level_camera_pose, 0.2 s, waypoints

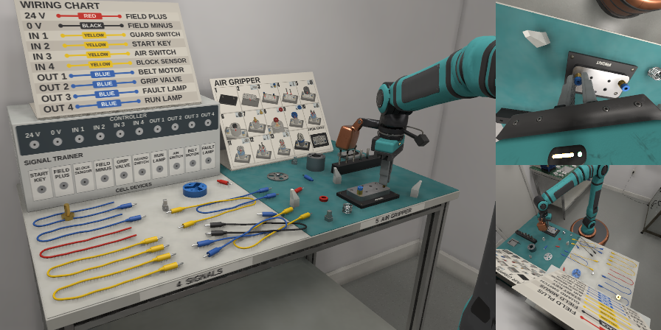R 386 436 1075, 0 100 1, -56 0 -83, 14. Base. Camera 485, 1 35 94, 100 -2 0
R596609519500600501444500417014 B500500500

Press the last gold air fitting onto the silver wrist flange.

R596610519500600501444501417006
